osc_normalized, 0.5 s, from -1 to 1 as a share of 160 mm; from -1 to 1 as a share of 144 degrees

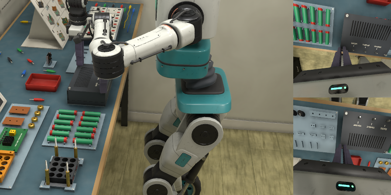R 433 -49 78, 0 0 -100, 10 100 0, 8. L 325 151 78, 0 0 -100, 22 -98 0, 8. Base. Camera 179 1660 984, -1 -85 -53, -100 -1 4

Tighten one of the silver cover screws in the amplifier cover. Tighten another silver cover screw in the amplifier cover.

[0.000, 0.004, -0.001, 0.000, -0.001, -0.429, 1.00, 0.000, 0.000, 0.000, 0.000, -0.001, -0.429, 0.99, 0.000, 0.000, 0.000]
